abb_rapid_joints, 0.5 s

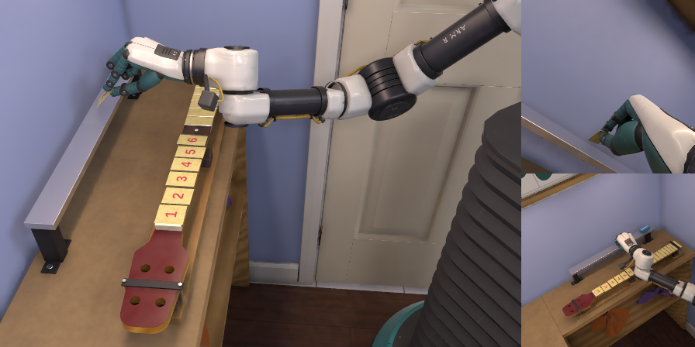R joints 27 29 77 -39 -31 64, 639 -526 133, 65 -45 -62, 51 -35 79, 0, tips 15 39 124, 17 51 126, 6 44 69, -10 41 61, -21 40 56. Torso joints 317. Base. Camera 800 279 617, -37 -65 -66, -87 50 0
MoveAbsJ [26.5,29.4,77.4,-39.3,-30.9,63.8], vmax, fine, tool0;
g_MoveTo 0.0;
Set_thumb [15.2,39.1,124.3];
Set_index [17.1,50.9,125.5];
Set_middle [6.4,43.8,68.5];
Set_ring [-10.0,41.2,60.8];
Set_little [-21.5,40.1,55.6];
Set_torso [317.2];
Set_base [0.0,0.0,0.0];

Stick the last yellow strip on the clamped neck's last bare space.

MoveAbsJ [15.4,29.2,100.0,-31.0,-50.6,59.6], vmax, fine, tool0;
Set_thumb [15.9,44.1,122.6];
Set_index [17.6,47.2,124.5];
Set_middle [6.3,43.9,69.0];
Set_ring [-10.1,41.3,60.4];
Set_little [-21.1,40.1,55.6];
Set_base [0.1,-0.1,0.0];
